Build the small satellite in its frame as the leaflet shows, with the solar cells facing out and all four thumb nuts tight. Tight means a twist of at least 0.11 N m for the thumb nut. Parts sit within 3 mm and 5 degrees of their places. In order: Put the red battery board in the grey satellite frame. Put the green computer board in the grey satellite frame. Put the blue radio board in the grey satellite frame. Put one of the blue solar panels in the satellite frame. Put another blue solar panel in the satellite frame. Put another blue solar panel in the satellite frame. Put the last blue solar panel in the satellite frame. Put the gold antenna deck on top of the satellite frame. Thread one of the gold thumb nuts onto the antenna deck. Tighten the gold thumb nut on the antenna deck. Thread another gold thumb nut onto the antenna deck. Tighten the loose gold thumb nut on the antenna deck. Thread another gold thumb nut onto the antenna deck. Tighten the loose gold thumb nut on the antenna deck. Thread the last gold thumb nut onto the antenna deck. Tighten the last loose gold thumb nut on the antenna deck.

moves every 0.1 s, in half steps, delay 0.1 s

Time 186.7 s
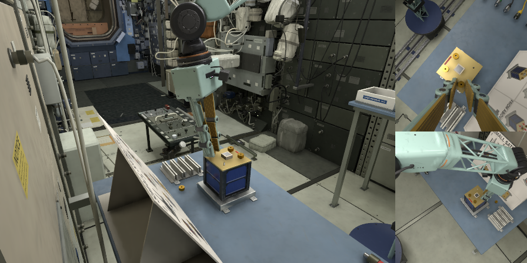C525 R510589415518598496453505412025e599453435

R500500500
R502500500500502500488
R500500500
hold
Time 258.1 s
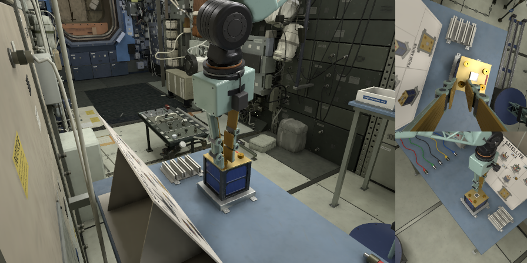C525 R518589401505598518568483571025e610444416

R500500500494422485500
R498500502496422486500
R500500500496422486500
R502498500496422486500
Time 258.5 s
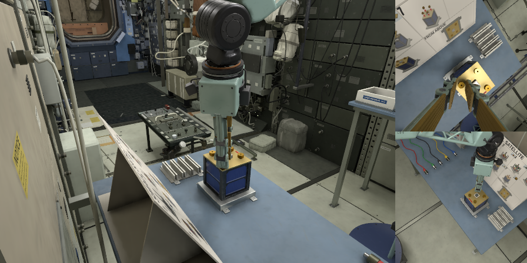C525 R518588401506598518514482597025e609444416

R500500500496422486500
R500500500496422486500
R500500500496422486500
R500500500496424486500
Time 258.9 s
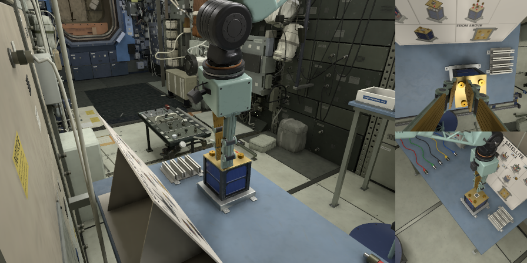C525 R518588401505598518448487584025e610444416

R500500500496424486500
R500502500496422484500
R500500500494422485500
R500500500494422487500
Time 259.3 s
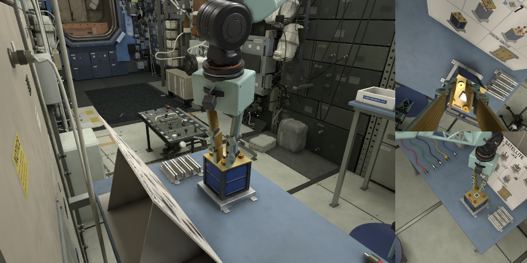C525 R518589401506598518412497547025e609444416

R500500500496422486500
R500500500496422486500
R500500500496422486500
R500500502496422486500
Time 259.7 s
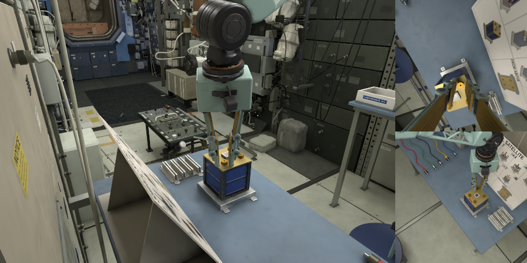C525 R518588401505598518401508489025e609444416

R500502498496422486500
R500502500496436488500
R500500500497466494500
hold
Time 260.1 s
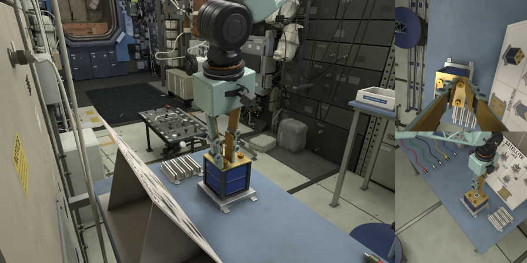C525 R518589401505598518417514446025e609444416

hold
R500500500500502500488
hold
hold
hold
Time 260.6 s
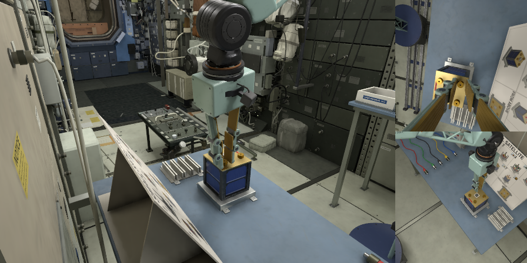C525 R518589401506598518416514447016e609444416

hold
hold
R498498498500512502496
R498498498503542508500
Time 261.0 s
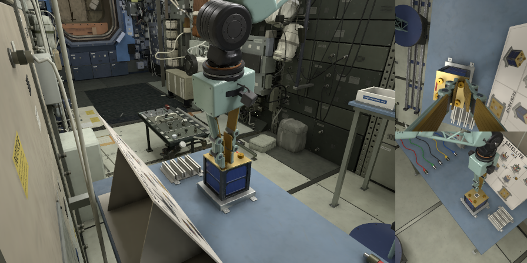C525 R518589401506598518412514454016e609444416

R498498498504568514500
R498500498504578516500
R498500498504578514500
R498500498504578514500
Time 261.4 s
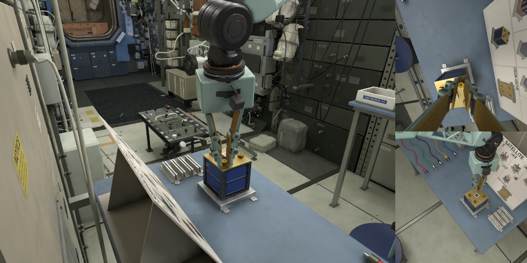C525 R518589401506598518400506502016e609444416

R498500500504580516500
R500500500504580516500
R498500498504578514500
R500500498504578514500
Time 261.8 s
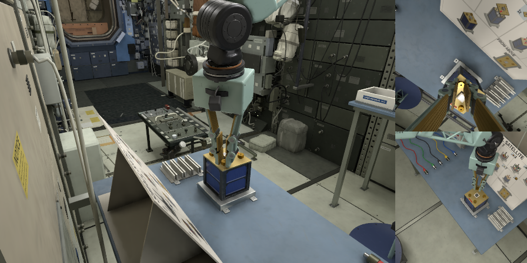C525 R518589401507598517424494565016e609444416

R500500500504578516500
R500500500504578516500
R500500500506578513500
R500500498506578513500
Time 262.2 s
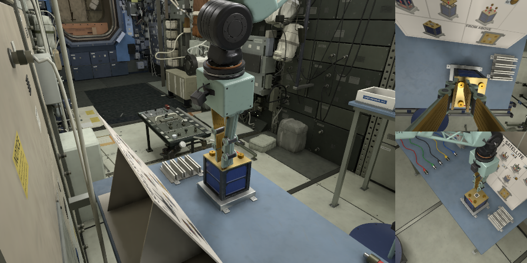C525 R518589401506598517468485594016e609444416

R500500498506576513500
R500500500504576516500
R500500500504578514500
R500500500504578514490
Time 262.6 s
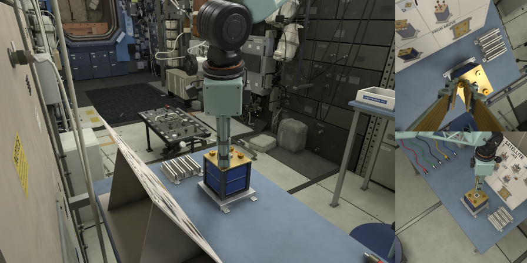C525 R518589401505598518527481594016e609444416

R500500498504570512500
R500500498504562512500
R500500498504556512500
R500500498504554512500
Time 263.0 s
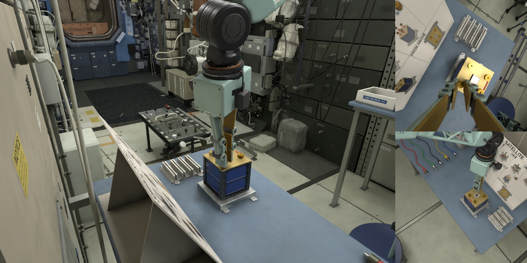C525 R518589401506598518574484565016e609444416

R500500498501556510500
R500500498501556510500
R500500498501556510500
R500502498504556512500
